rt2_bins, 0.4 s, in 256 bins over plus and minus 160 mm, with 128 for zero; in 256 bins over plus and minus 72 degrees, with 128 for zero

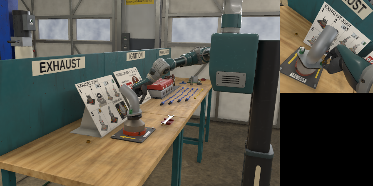R 496 -149 167, 3 10 -99, 100 4 3, 1, tips 15 36 123, 16 61 124, 6 44 69, -10 40 61, -21 40 55. Base. Camera -4 1110 491, 36 -91 -20, -93 -37 2

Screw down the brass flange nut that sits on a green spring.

0 128 128 128 127 135 56 255 127 121 133 126 135 134 128 128 125 128 129 126 127 128 126 128 128 128
